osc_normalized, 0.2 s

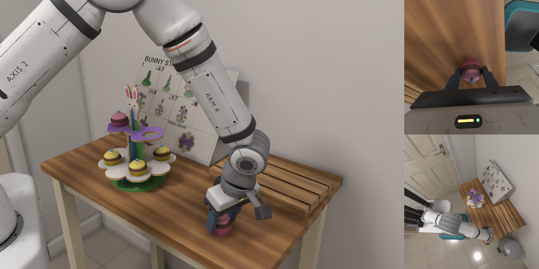R 535 -73 31, -6 33 -94, -98 -18 0, 50. Base. Camera 210 -640 553, 40 81 -42, 90 -44 0

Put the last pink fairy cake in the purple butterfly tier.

[-0.002, -0.006, 0.104, 0.000, 0.000, 0.000, 0.15, 0.000, 0.000, 0.000]
